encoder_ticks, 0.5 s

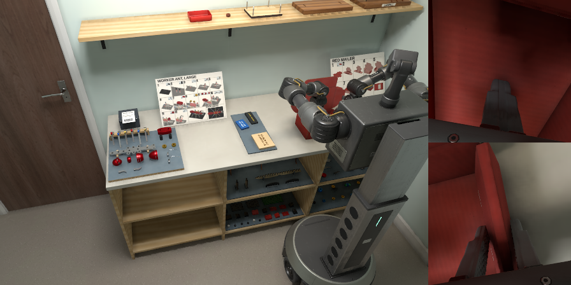R joints 94 24 -118 118 -63 -26 4, 486 -165 842, 30 5 -95, -4 -100 -6, 27. L joints 86 0 -107 84 -65 -2 81, 495 -25 816, 0 -14 -99, 100 -4 1, 0. Torso joints 720. Base. Camera -801 983 2037, 72 -20 -66, -27 -96 0
3120,2321,709,3396,1337,1755,2089,27,3022,2050,833,3000,1308,2030,2969,0,720,0,0,2048

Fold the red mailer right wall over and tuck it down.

3120,2291,692,3375,1304,1761,2106,12,3013,2046,826,2985,1314,2030,2959,0,719,0,0,2048
